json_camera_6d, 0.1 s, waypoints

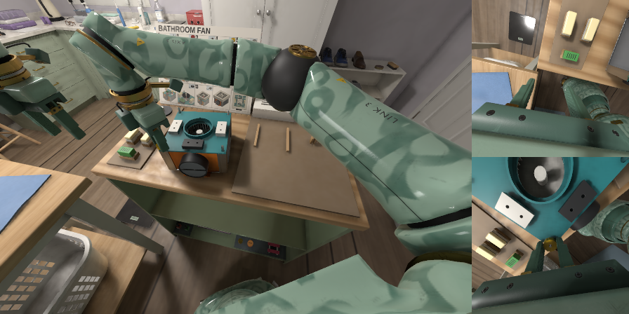R -197 -35 409, 1 64 77, 74 52 -44, 25. L -405 -61 374, 0 64 77, 98 14 -12, 60. Base. Head -17 50. Camera 1262, 0 -64 -77
{"right": {"position": [-0.197, -0.035, 0.409], "rotation": [0.675, -0.570, 0.469, 0.738, 0.516, -0.436], "gripper": 0.025}, "left": {"position": [-0.405, -0.061, 0.374], "rotation": [0.190, -0.755, 0.628, 0.982, 0.144, -0.124], "gripper": 0.060}, "base": [0.000, 0.000, 0.000], "head": [-0.296, 0.874]}

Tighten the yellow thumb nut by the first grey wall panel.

{"right": {"position": [-0.197, -0.035, 0.409], "rotation": [0.729, -0.529, 0.435, 0.685, 0.556, -0.471], "gripper": 0.000}, "left": {"position": [-0.405, -0.060, 0.374], "rotation": [0.189, -0.763, 0.618, 0.982, 0.147, -0.119], "gripper": 0.060}, "base": [0.000, 0.000, 0.000], "head": [-0.295, 0.874]}
